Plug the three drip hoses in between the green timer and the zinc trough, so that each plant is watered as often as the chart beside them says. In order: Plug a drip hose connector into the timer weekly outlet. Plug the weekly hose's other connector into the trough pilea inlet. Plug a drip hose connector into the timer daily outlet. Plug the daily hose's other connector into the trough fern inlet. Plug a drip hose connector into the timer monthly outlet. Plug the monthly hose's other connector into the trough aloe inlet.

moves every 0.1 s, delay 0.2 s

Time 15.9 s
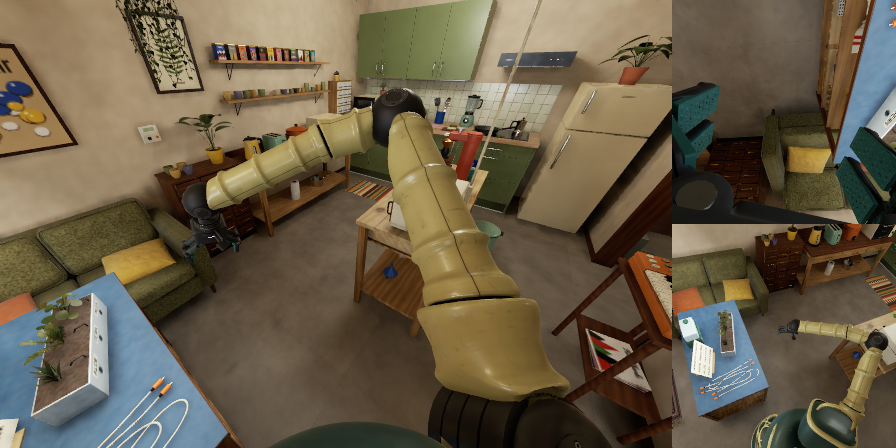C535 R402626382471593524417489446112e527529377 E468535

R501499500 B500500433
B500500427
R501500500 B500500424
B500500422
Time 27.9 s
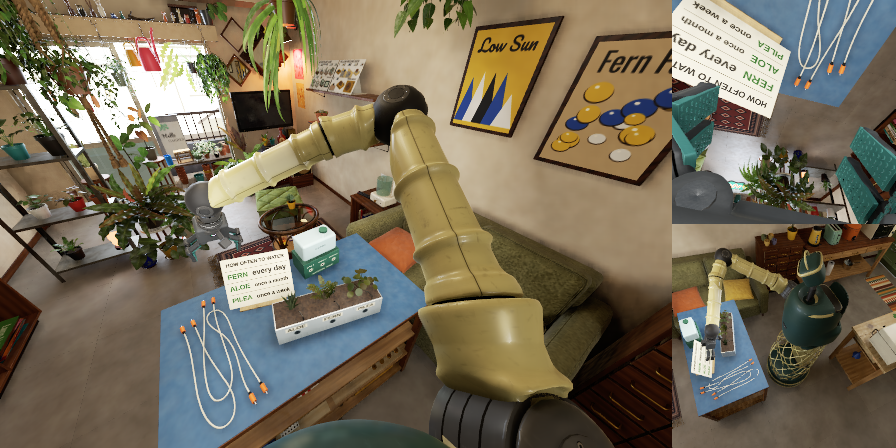C536 R405626384472593525416489447112e533528375 E469536

E568543
E543527
hold
hold
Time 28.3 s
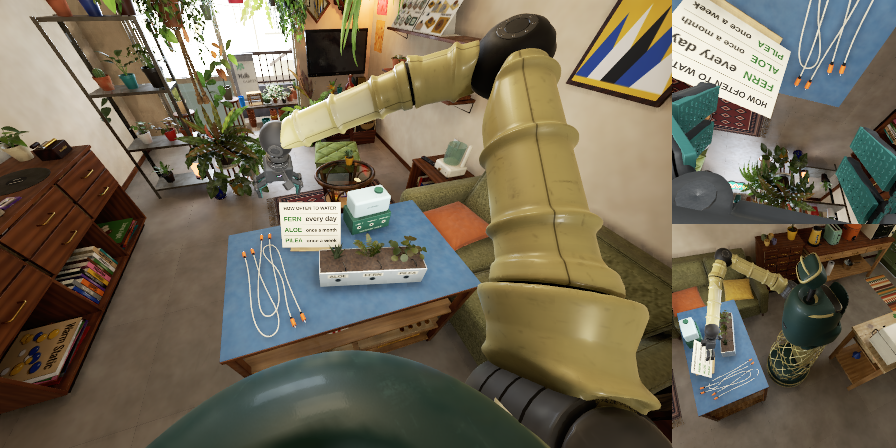C547 R454622405481593532404489474112e574524360 E486546

hold
hold
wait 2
R496508503
R492517507500500500492
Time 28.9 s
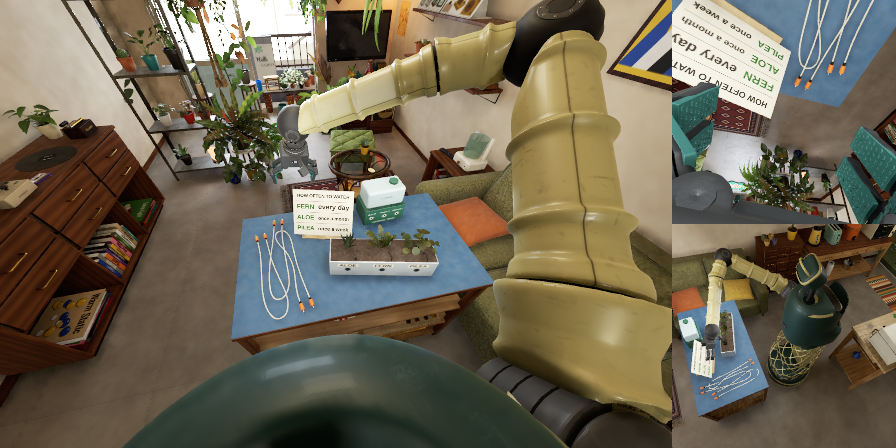C548 R462621407482593533403489478112e580523357 E489548

R487527512e483516511
R484533515500500500473e479521514
R482539517e476524515
R481541518501500502471e475526514
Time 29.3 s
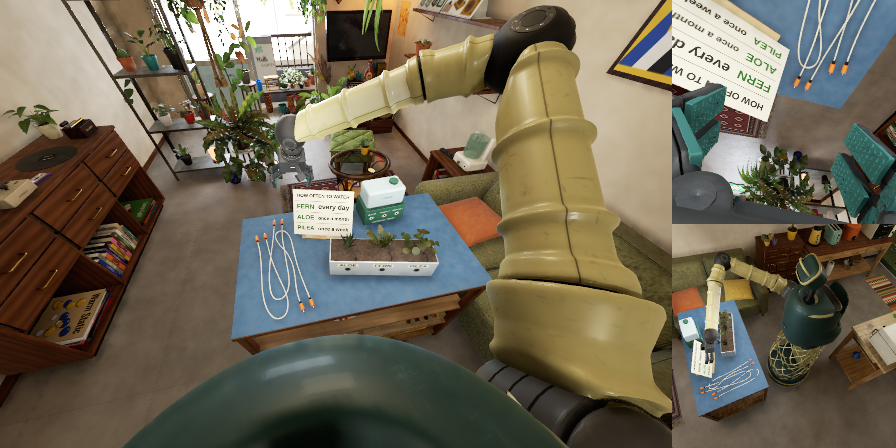C548 R458630411482593532403489478101e575527360 E489548

R480542519502501502500e475528513
R480541519502501502473e474528512
R479541519e474529511
R480541520e474532510
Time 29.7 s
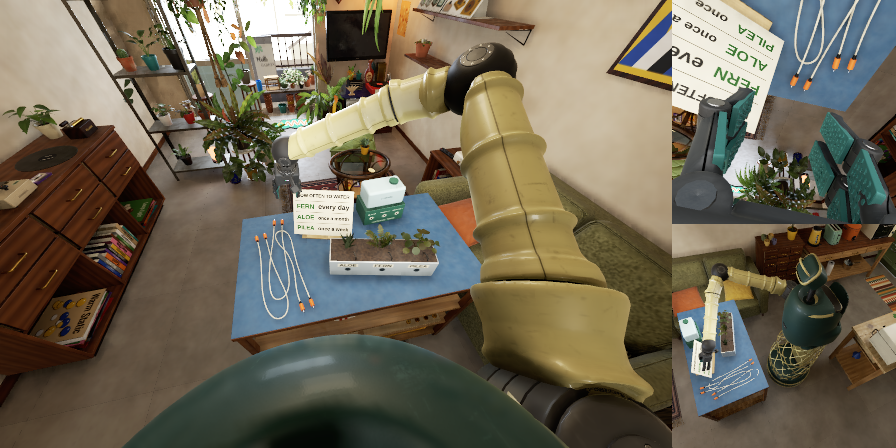C548 R450648419481592533403488479061e564539366 E489548

R480541520501500501500e474534509
R481541520e475533507
R482540519500501500500e473535506
R482541516497501498500e472538504
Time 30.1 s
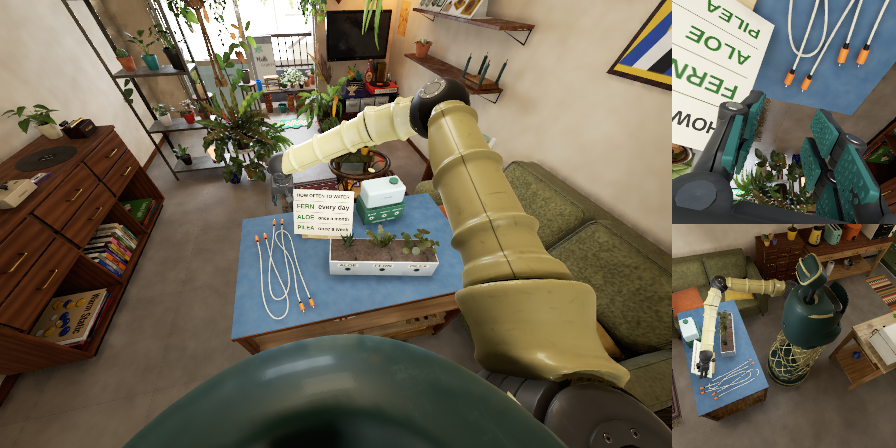C548 R441666428480592534403487479046e552553371 E489548

R483543514494500496500e468544503
R486544514492500495500
R489540510493501496500
R492534506496501497500
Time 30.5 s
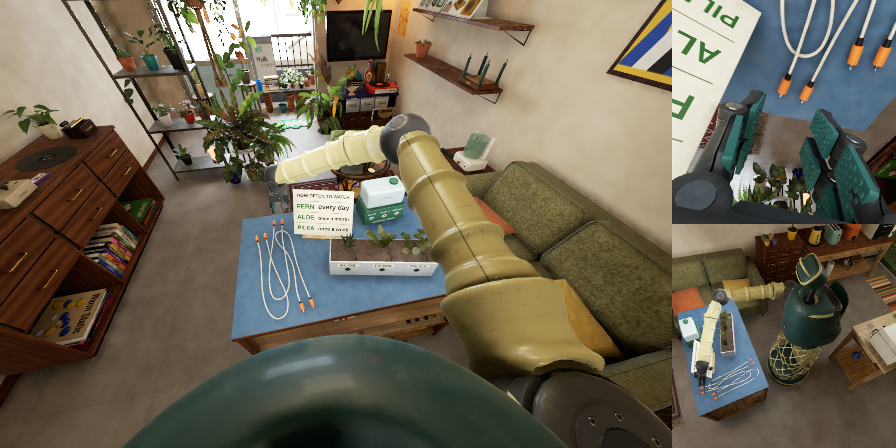C548 R433685435484595527402489480046e539571373 E489548

R496525503e486523498
R499518500e495515499
R501509499
hold
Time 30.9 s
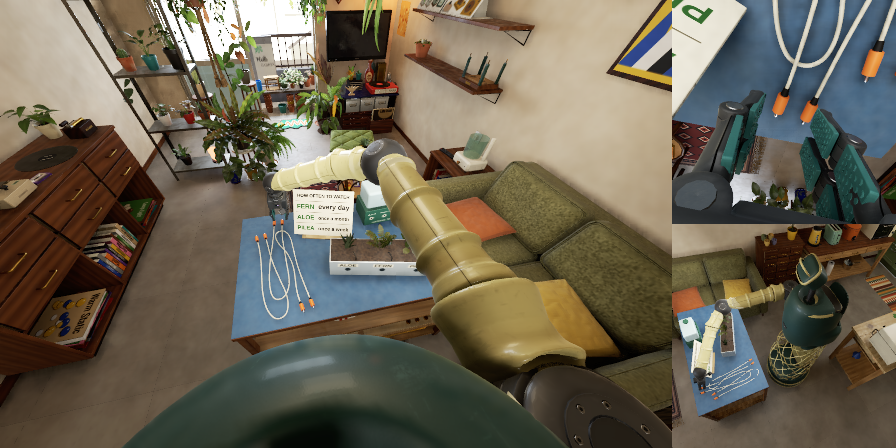C548 R431699438488597521402492482046e529585372 E489548

hold
hold
hold
R500507499497501498490
R499514498494502496482
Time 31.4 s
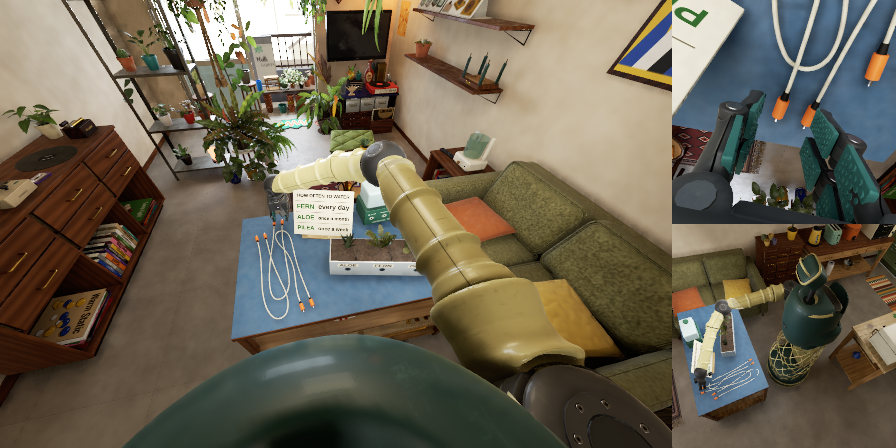C548 R431700437488597522402492482046e529586372 E489548

R498518498492502494500
R498517498491502494500
R499514498493502495500
R499512499496501497500
